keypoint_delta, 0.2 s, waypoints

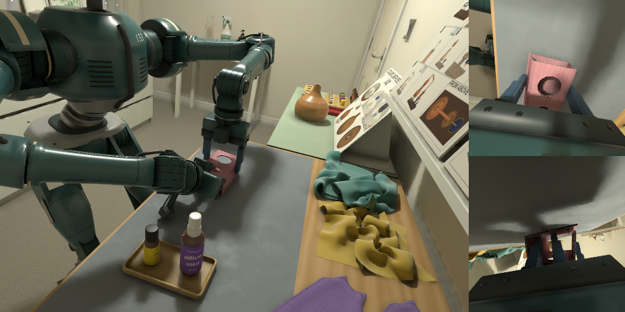R 6 395 593, 42 53 74, -87 1 49, 18. L 18 372 653, 0 100 0, 95 0 -33, 76. Base. Camera 412, 6 47 88, 99 -14 0

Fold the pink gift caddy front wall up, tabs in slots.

R500507502496505497496504497 L501501500496501501504501498 B500500500
